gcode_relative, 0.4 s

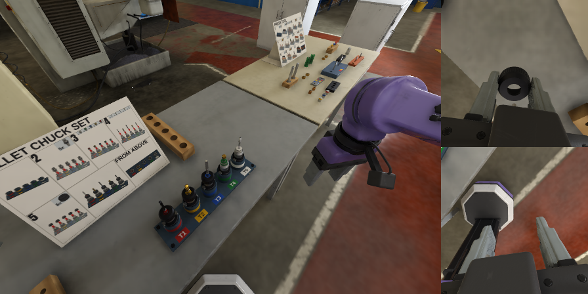R 356 -247 1104, 1 0 -100, 19 -98 0, 59. L 239 640 936, 0 0 -100, 3 -100 0, 43. Base. Head 0 49. Camera 129 1 1471, 66 0 -75, 0 -100 0

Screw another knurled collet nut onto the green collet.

T2 G91 G1 X-29.0 Y-37.5 Z57.1 A0.0 B0.0 C0.0 S32.9
